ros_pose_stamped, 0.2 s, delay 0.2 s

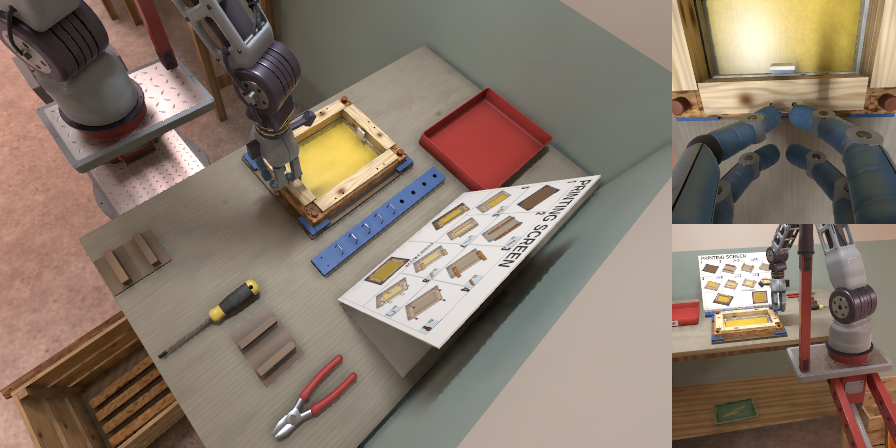R 694 193 906, -1 0 -100, 100 0 -1, 6, tips 18 -10 147, 18 12 147, -18 9 146, -18 -12 147. Base. Camera 1036 -15 1505, -27 35 -90, 65 75 10
pose: {position: {x: 0.6941, y: 0.1926, z: 0.9059}, orientation: {x: -0.706, y: -0.708, z: 0.001, w: 0.003}}
gripper: {position: 0.0060}
thumb: {thumb_x: 0.0183, thumb_y: -0.0097, thumb_z: 0.1466}
index: {index_x: 0.0184, index_y: 0.0123, index_z: 0.1470}
middle: {middle_x: -0.0184, middle_y: 0.0087, middle_z: 0.1465}
ring: {ring_x: -0.0184, ring_y: -0.0117, ring_z: 0.1466}
base: {forward: 0.0000, left: 0.0000, turn_left: 0.000}

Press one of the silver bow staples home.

pose: {position: {x: 0.6939, y: 0.1926, z: 0.9058}, orientation: {x: -0.706, y: -0.708, z: 0.001, w: 0.003}}
gripper: {position: 0.0000}
thumb: {thumb_x: 0.0183, thumb_y: 0.0127, thumb_z: 0.1357}
index: {index_x: 0.0184, index_y: -0.0176, index_z: 0.1303}
middle: {middle_x: -0.0184, middle_y: -0.0214, middle_z: 0.1296}
ring: {ring_x: -0.0184, ring_y: 0.0182, ring_z: 0.1301}
base: {forward: -0.0001, left: 0.0000, turn_left: 0.000}
